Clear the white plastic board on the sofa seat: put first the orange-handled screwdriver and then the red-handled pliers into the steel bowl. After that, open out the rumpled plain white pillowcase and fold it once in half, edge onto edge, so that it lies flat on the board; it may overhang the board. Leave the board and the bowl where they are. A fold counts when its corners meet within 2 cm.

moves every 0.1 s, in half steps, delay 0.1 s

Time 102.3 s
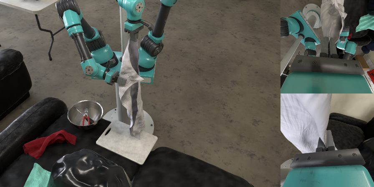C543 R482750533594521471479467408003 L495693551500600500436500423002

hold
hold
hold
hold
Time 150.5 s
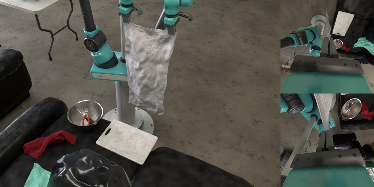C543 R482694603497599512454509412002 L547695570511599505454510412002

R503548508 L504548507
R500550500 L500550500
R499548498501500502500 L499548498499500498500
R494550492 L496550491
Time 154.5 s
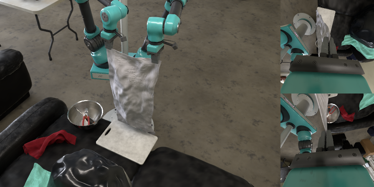C543 R458708557490599500454495411002 L523709524505599491454495411002

hold
R498500497 L499500496
R496500491 L496498491
R492500484 L492498484
R488498479498500501500 L488498479
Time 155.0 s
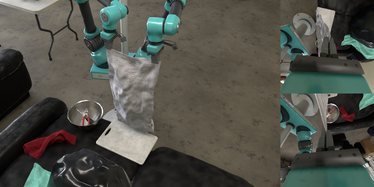C543 R457708556490599500454495411002 L523709522505599491454495411002

R485498474 L484500472
R483498468 L483498468498500501500
R479498461 L479498461
R476498456498500501500 L477500455
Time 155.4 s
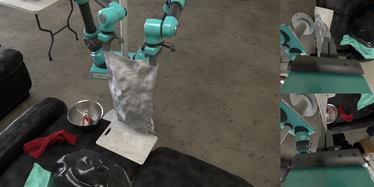C543 R454708550489599499454494411002 L519708516505599491454494411002

R474506450 L474508450497500499500
R474516450496500501500 L474514450
R474534450 L472532451497500502500
R475548454497500502500 L476548453
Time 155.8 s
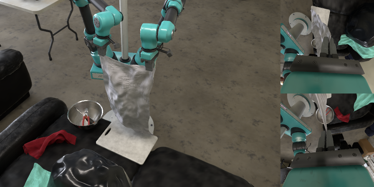C543 R449710539489599497454493412002 L514710505505599490454493411002

R477560455 L477560455497500502500
R478562459497498502500 L477562458
R478564459 L480566458496500501500
R478566459496500501500 L480566458
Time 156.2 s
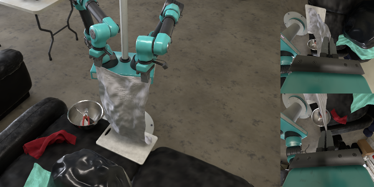C543 R444723530488599496454491411002 L509723496503599488455491411002

R480566458 L478566459497500502500
R479562461497500502500 L479562461
R482552466 L483552468498500501500
R487538477 L487536477
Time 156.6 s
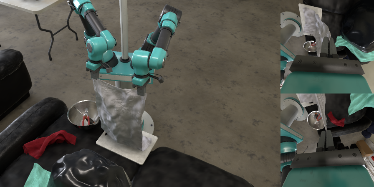C543 R439737521487599494454489412002 L504737487502599486455489412002

R492518488 L494518487498500501500
R498506497498500501500
L500500500
hold
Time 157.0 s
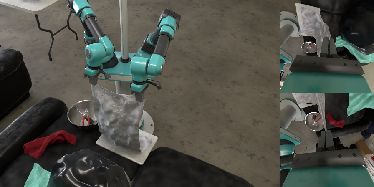C543 R438741518486599493454488412002 L503741485502599485455488412002

hold
hold
hold
hold
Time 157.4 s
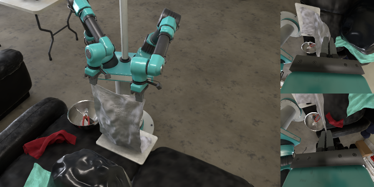C543 R438741518486599493454488412002 L503741485502599486455488412002

hold
hold
hold
hold
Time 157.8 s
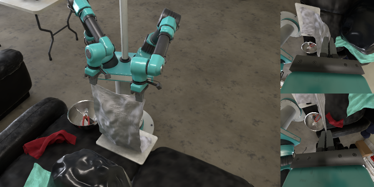C543 R438741518486599493454488412002 L503741485502599486455488412002

hold
hold
hold
hold
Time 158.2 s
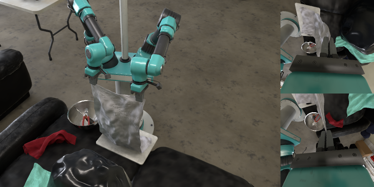C543 R438741518486599493454488412002 L503741485502599486455488412002

hold
hold
hold
hold
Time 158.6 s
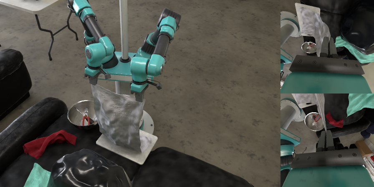C543 R438741518486599493454488412002 L503741485502599486455488412002

hold
hold
R498504497 L498504497
R496510493 L496510493
R492520488 L492520488
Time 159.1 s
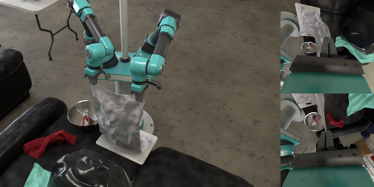C543 R438741518486599493454488412002 L503742484502599486455488412002

R490528485 L490528485497500499500
R487538480 L487538480
R485544477498500501500 L485544477498500501500
R481554472 L483554471
